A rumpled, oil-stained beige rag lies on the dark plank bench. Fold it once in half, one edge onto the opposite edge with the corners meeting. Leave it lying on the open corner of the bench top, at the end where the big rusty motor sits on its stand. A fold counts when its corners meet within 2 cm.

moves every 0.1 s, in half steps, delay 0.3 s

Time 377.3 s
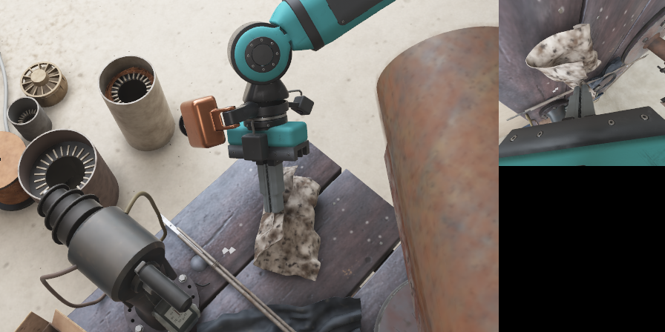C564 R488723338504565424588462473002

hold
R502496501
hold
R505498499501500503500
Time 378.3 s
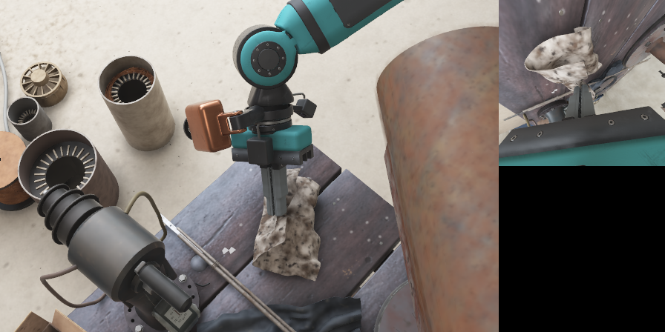C564 R490725337502567426591469474002

R532510493506490522500
R524506495504492516500
hold
hold
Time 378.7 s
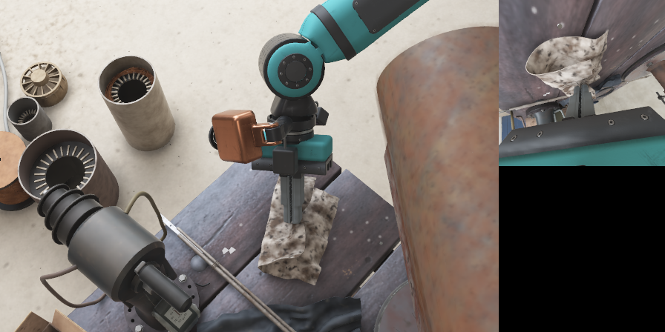C564 R496728335496570428597486481002

hold
hold
R506496494501500503500
R510498487501502505500
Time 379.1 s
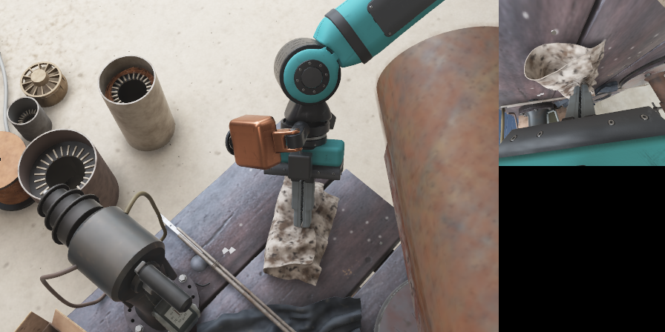C564 R498729334494570429598491483002

R514500480502504508500
R515500479501506510500
R516502481502506508500
R514500485500506507500
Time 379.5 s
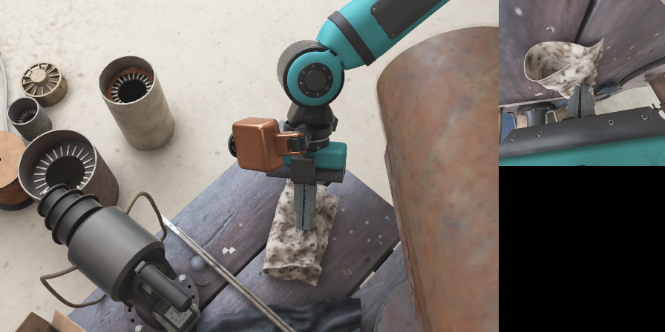C564 R499729332492571430598494482002

R508498491
hold
hold
hold
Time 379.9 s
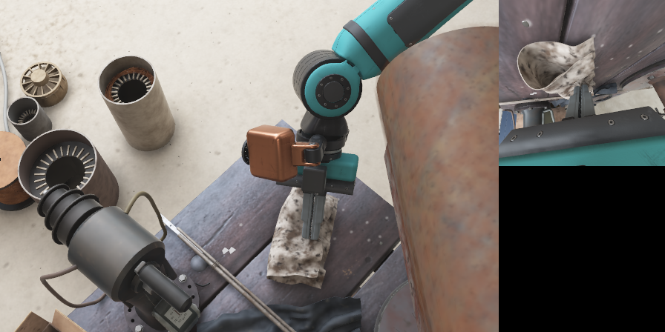C564 R501730329486571431598498479002

hold
R504502500
R504508500
R505516499
R504518500
R504518500
